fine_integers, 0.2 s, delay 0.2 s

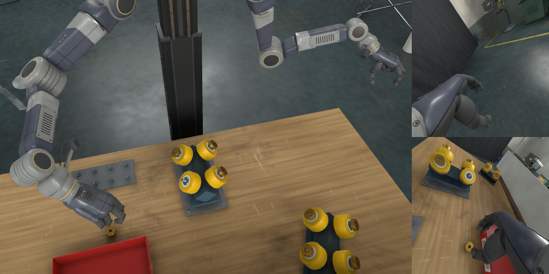R 558 -337 88, -3 1 -100, 47 88 0, 41, tips 15 18 124, 24 75 126, 6 75 125, -10 40 66, -21 39 59. L 266 698 81, 19 16 -97, -49 -84 -23, 62, tips 15 -8 124, 24 -85 125, 6 -85 125, -10 -40 67, -21 -39 59. Base. Camera 1009 -188 870, -63 16 -76, 26 97 0
55793,-33698,8803,-7625,-30193,-93,4129,1464,1824,12446,2373,7452,12564,592,7453,12535,-993,4004,6583,-2126,3928,5933,26594,69760,8072,-28212,7825,-2016,6157,1487,-826,12419,2371,-8467,12515,615,-8498,12480,-963,-3984,6652,-2103,-3935,5930,0,0,0

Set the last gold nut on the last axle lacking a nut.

56448,-34688,5282,-6887,-30625,65,4104,1457,1842,12445,2378,7529,12565,594,7445,12539,-998,4004,6575,-2062,3853,5977,26570,69790,8067,-28221,7826,-2018,6196,1493,-876,12417,2367,-8406,12515,613,-8515,12483,-966,-4028,6610,-2088,-3935,5933,0,8,2
